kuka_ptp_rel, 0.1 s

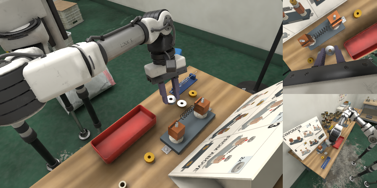R joints 34 109 -85 121 92 -92 118, 656 165 92, 28 -15 -95, -50 -87 -1, 30. Torso joints 530. Camera 870 -199 527, -48 53 -70, 80 60 -10

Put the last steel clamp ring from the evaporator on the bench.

PTP_REL {A1 -0.45, A2 -1.22, A3 -2.10, A4 0.49, A5 -2.09, A6 0.96, A7 0.95}
GRIP(17.9)
